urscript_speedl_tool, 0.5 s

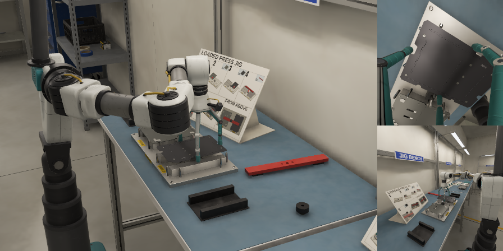R 15 777 1576, 0 100 0, -92 0 -38, 153, tips 0 -75 202, 75 41 200, -77 43 200. Base. Camera 1693, -1 40 92, 100 3 0

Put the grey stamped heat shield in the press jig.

speedl(in_tool([0.001, 0.001, 0.024, 0.00, 0.00, 0.00]), a=5)
rq_move(54)
set_thumb([0.000, 0.000, 0.000])
set_index([-0.002, 0.002, 0.000])
set_middle([0.000, 0.000, 0.000])
set_base([0.000, 0.000, 0.000])
